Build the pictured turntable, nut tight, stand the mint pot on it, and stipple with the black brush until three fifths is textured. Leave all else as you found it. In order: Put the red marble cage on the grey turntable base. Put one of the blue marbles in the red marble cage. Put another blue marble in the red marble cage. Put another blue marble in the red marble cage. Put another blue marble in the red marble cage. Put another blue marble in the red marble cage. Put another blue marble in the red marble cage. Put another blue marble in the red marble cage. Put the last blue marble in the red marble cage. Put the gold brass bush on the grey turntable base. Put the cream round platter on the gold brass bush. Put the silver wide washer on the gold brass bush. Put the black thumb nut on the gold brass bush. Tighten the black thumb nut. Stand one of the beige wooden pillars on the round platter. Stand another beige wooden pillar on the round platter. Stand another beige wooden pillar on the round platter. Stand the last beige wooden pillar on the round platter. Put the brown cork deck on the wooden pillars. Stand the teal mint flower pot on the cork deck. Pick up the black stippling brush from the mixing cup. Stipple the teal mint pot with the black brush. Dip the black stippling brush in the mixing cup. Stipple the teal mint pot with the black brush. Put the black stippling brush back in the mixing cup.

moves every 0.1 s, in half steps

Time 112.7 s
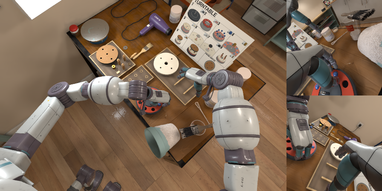C570 R556695340500600500440500580119t521486651i530630653m506630654e566643209 L517720321500600500402500480027t521466653i534418655m509418654e384700329

L500482500
L500470500
L498462500
L492456504500496500500
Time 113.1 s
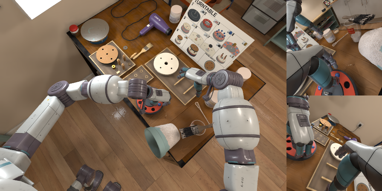C570 R556695340500600500440500580119t521486651i530630653m506630654e566643209 L517716321500600500402500480027t521466653i534418655m509418654e385698329

L482456512500490500500i500501499
L465472523500480500500
L449486531500472500500t500499500m500501500
L437498536500468500500e446500507
